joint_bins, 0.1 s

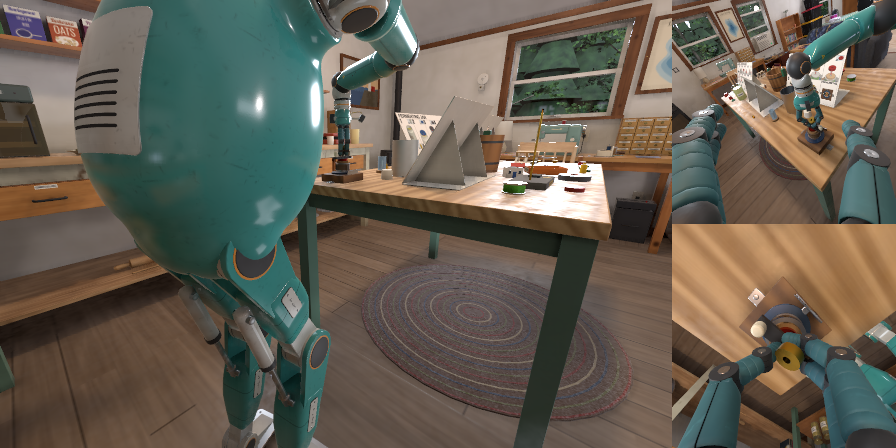R joints 103 23 -79 66 -90 84 29, 536 38 887, 1 0 -100, -82 -58 -1, 0, tips 0 -8 144, 12 6 144, -12 6 144. L joints 19 55 37 132 -80 67 -123, 418 260 1142, 63 -73 -25, -76 -54 -35, 126, tips 0 75 145, 12 -74 147, -12 -74 147. Torso joints 452. Base. Camera -418 -471 936, 83 47 -29, 49 -87 -2

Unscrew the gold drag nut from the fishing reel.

128 128 128 127 128 128 86 1 128 129 128 128 127 128 128 128 128 128 128 128 128 128 128 128 255 128 128 128 128 128 128 128 128 128 128 128 128 128
